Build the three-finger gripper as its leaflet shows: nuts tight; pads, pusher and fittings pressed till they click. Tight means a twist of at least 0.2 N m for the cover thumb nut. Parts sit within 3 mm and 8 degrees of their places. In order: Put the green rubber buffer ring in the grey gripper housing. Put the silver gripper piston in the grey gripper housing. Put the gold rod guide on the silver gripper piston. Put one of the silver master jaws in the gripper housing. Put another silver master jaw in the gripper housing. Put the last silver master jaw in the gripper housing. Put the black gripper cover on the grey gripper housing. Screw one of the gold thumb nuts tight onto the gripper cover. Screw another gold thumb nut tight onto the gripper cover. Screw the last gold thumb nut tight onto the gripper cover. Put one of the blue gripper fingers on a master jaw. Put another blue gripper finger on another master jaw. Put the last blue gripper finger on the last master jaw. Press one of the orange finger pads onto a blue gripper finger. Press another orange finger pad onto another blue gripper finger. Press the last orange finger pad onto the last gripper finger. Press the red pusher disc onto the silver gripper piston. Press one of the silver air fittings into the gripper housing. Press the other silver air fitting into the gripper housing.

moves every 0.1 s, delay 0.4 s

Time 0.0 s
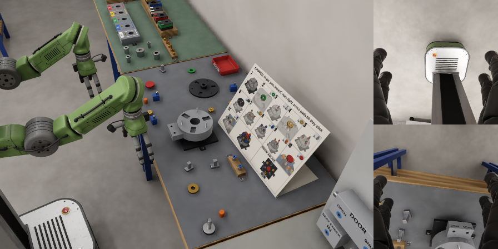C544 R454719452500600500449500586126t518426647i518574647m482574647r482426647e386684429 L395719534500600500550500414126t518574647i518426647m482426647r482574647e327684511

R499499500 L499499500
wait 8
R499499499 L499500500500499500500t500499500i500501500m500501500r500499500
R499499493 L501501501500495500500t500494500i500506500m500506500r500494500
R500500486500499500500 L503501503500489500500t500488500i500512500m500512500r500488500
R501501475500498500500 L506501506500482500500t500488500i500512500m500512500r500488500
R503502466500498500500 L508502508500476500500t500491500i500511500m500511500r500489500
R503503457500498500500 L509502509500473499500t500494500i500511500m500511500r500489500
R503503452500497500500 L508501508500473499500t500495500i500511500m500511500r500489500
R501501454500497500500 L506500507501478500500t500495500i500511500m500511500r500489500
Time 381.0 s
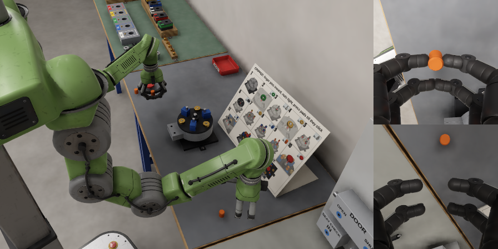C544 R542726394500600500514500599029t518477630i518523631m482523631r482478630e472691381 L463731535500600500597500523013t519514631i518485630m482494630r482505631e409677480

L532481460
L529487458499502500500
L526494460
L524498464499501500500
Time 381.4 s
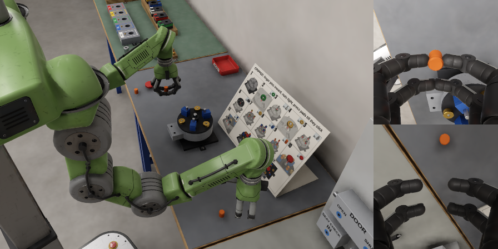C544 R543726394500600500514500599029t518477630i518523631m482523631r482478630e472691381 L476719526500600500598500521013t519514631i518485630m482494630r482505631e417670479

L518501472
L511499481500501499500
L504499490
hold
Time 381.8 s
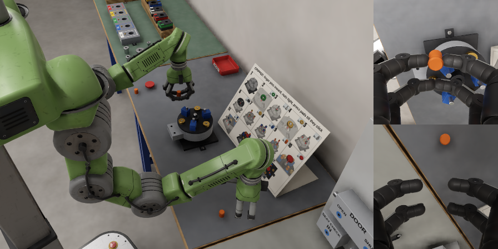C544 R543726394500600500514500599029t518477630i518523631m482523631r482478630e472691381 L491712507500600500598500518013t519514631i518485630m482494630r482505631e424667474

hold
hold
hold
hold
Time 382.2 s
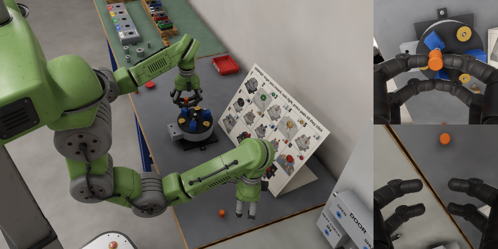C544 R543726394500600500514500599029t518477630i518523631m482523631r482478630e472691381 L498712499500600500599500517013t519514631i518485630m482494630r482505631e428667470

L499499501
L498499501
hold
hold
hold
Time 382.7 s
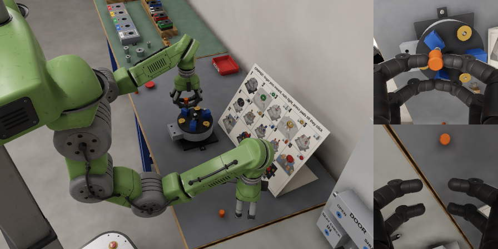C544 R543726394500600500514500599029t518477630i518523631m482523631r482478630e472691381 L498713499500600500599500517013t519514631i518485630m482494630r482505631e428667470

L499504500498500499500
L499508500
L499511500498500499500
L499511499
L499510500
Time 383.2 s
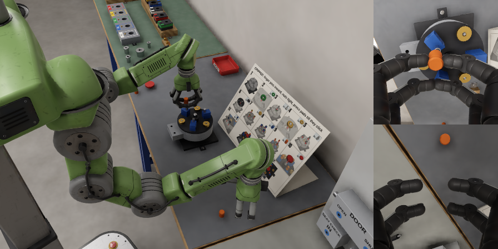C544 R543726394500600500514500599029t518477630i518523631m482523631r482478630e472691381 L497713499500600500599500517013t519514631i518485630m482494630r482505631e427667470

L500507500
L499504500
Li500508497m500507496r500492496
L498500500500500499500t500497498i500505498m500505498r500494498
